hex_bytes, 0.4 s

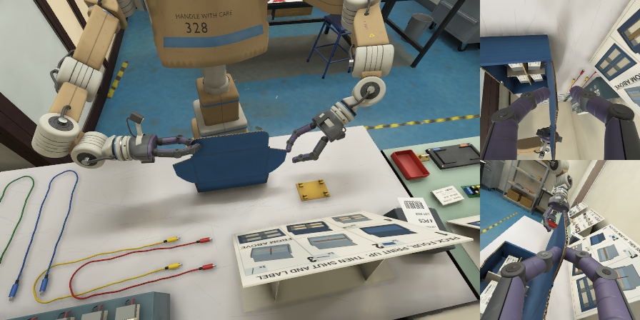R -109 427 328, 99 8 13, 15 -44 -88, 0, tips 0 -5 145, 0 8 146. L 158 502 358, -68 67 -31, 30 -13 -94, 24, tips 0 21 146, 0 -20 147. Base. Camera 659, 1 83 55, 100 -1 0

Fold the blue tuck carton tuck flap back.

7D970780076181515EFFF8008008008008008007FB7F57FA800800800CE3800800800800800800800800800
